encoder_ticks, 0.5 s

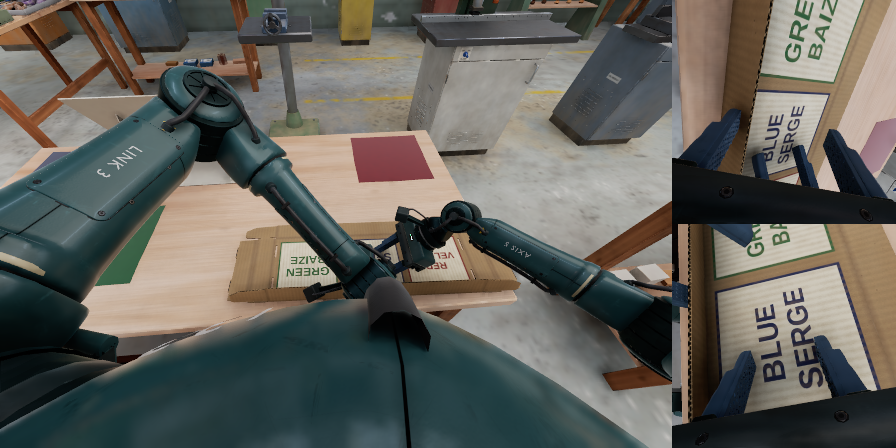R joints 47 33 -70 85 -89 61 -67, 427 -44 18, -14 62 -77, 97 22 1, 58. L joints 89 2 -126 115 48 -83 50, 365 20 64, 53 13 -84, 81 19 55, 82. Torso joints 480. Base. Head 10 52. Camera 100 13 562, 61 11 -79, 17 -98 0
2579,2426,1248,3020,1039,2739,1288,58,3063,2073,616,3361,2592,1108,2620,82,480,0,0,2048,2162,2640

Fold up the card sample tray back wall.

2567,2421,1234,3010,1019,2728,1281,60,3066,2080,605,3339,2576,1116,2610,80,479,0,0,2048,2161,2639
